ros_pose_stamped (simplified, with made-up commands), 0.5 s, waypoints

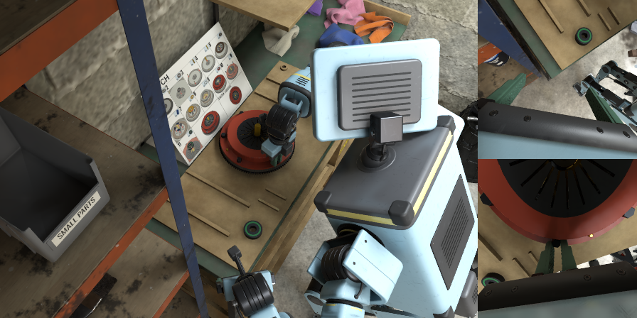R 427 -18 71, 0 0 -100, -19 -98 0, 14. L 289 398 154, 33 -35 -88, -72 -70 0, 110. Base. Camera 89 724 1237, 31 -48 -82, -84 -55 0
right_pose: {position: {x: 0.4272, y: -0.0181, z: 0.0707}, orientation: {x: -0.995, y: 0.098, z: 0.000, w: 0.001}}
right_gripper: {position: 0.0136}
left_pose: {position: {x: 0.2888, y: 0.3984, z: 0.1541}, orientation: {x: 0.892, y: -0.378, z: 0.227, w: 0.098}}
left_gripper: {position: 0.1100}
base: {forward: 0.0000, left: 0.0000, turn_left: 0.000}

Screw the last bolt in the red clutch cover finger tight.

right_pose: {position: {x: 0.4289, y: -0.0140, z: 0.0716}, orientation: {x: -0.898, y: 0.441, z: -0.001, w: 0.001}}
right_gripper: {position: 0.0000}
left_pose: {position: {x: 0.2885, y: 0.3983, z: 0.1542}, orientation: {x: 0.892, y: -0.378, z: 0.227, w: 0.098}}
base: {forward: 0.0000, left: 0.0001, turn_left: 0.000}
